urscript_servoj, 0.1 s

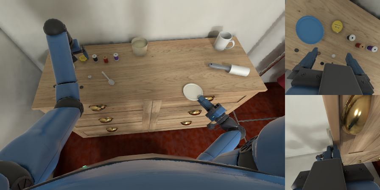R joints 58 -7 89 90 -90 -9, 428 -351 6, 85 53 -1, 0 0 -100, 9. L joints 7 39 82 0 -108 7, 673 293 115, 23 3 -97, 25 -97 3, 94. Torso joints 592. Camera 96 -6 700, 49 -4 -87, -9 -100 0
servoj([1.0109, -0.1290, 1.5507, 1.5659, -1.5670, -0.1494]) # right
rq_move(231) # right
servoj([0.1307, 0.6824, 1.4381, 0.0038, -1.8910, 0.1293]) # left
rq_move(0) # left
set_torso([0.592])

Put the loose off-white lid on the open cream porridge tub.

servoj([1.0026, -0.1406, 1.6080, 1.5663, -1.5589, -0.1040]) # right
rq_move(255) # right
